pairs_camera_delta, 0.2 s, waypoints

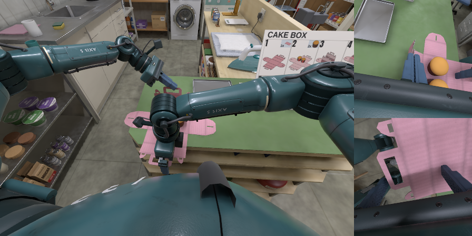R -27 119 476, 0 65 76, 13 -76 64, 109. L -13 -124 553, 77 49 42, -12 76 -64, 1. Base. Head 12 49. Camera 1331, 0 -65 -76

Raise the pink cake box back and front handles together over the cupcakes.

R: position x=+1 y=+1 z=+3 rotation rx=-0.7 ry=-0.1 rz=-0.1 grip=+1 | L: position x=+0 y=+0 z=-6 rotation rx=-0.2 ry=-0.1 rz=+0.0 grip=-1 | base forward=+0 left=+0 turn_left=+0.0 | head pan=+0.1 tilt=+0.0
